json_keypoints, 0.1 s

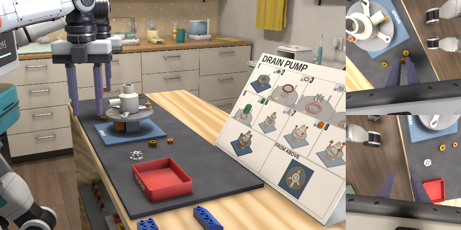R 441 -264 158, 0 0 -100, 100 0 0, 44. L 433 66 131, 1 0 -100, -100 0 -1, 15. Camera 613 -1081 416, 4 95 -32, 100 -4 0
{"right": {"points": [440.5, -264.1, 278.2, 408.9, -264.1, 158.1, 473.0, -264.3, 158.3]}, "left": {"points": [432.6, 66.2, 251.1, 415.7, 65.9, 130.9, 450.9, 65.8, 131.2]}}

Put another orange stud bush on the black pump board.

{"right": {"points": [440.5, -264.0, 278.2, 408.9, -264.0, 158.1, 473.0, -264.2, 158.3]}, "left": {"points": [422.4, 84.5, 239.9, 406.8, 84.7, 119.9, 438.0, 84.6, 119.9]}}
